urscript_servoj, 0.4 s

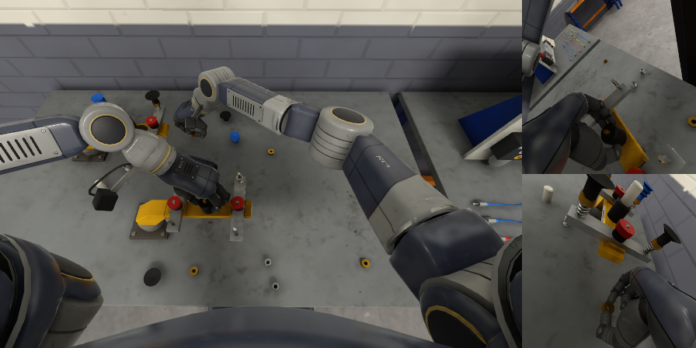R joints -18 72 -74 33 83 -49 -27, 562 213 39, 0 0 -100, 34 94 0, 7, tips 19 31 107, 18 59 109, 6 45 62, -10 43 56, -22 42 51. L joints 65 96 -102 123 120 -53 -56, 293 124 129, -2 1 -100, 18 98 1, 30, tips 15 -24 124, 24 -69 125, 6 -69 124, -11 -43 56, -22 -42 51. Torso joints 610. Base. Head 0 60. Camera 101 2 594, 50 0 -87, 0 -100 0
servoj([-0.3139, 1.2645, -1.2981, 0.5770, 1.4548, -0.8622, -0.4660]) # right
rq_move(237) # right
set_thumb([0.019, 0.031, 0.107]) # right
set_index([0.018, 0.059, 0.109]) # right
set_middle([0.006, 0.045, 0.062]) # right
set_ring([-0.010, 0.043, 0.056]) # right
set_little([-0.022, 0.042, 0.051]) # right
servoj([1.1336, 1.6742, -1.7761, 2.1501, 2.0867, -0.9248, -0.9775]) # left
rq_move(175) # left
set_thumb([0.015, -0.024, 0.124]) # left
set_index([0.024, -0.069, 0.125]) # left
set_middle([0.006, -0.069, 0.124]) # left
set_ring([-0.011, -0.043, 0.056]) # left
set_little([-0.022, -0.042, 0.051]) # left
set_torso([0.610])
set_base([0.000, 0.000, 0.0000])
set_head([0.0001, 1.0484])

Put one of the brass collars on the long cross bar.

servoj([-0.2507, 1.3151, -1.3512, 0.7003, 1.4608, -0.9004, -0.3719]) # right
rq_move(255) # right
set_thumb([0.018, 0.037, 0.104]) # right
set_index([0.020, 0.049, 0.104]) # right
set_middle([0.006, 0.045, 0.063]) # right
set_little([-0.021, 0.041, 0.052]) # right
servoj([1.2604, 1.7709, -1.5548, 2.1446, 2.2719, -1.0708, -0.9640]) # left
rq_move(169) # left
set_thumb([0.015, -0.023, 0.124]) # left
set_index([0.024, -0.071, 0.125]) # left
set_middle([0.006, -0.070, 0.125]) # left
set_ring([-0.011, -0.041, 0.060]) # left
set_little([-0.021, -0.039, 0.056]) # left
set_base([0.000, 0.000, 0.0001])
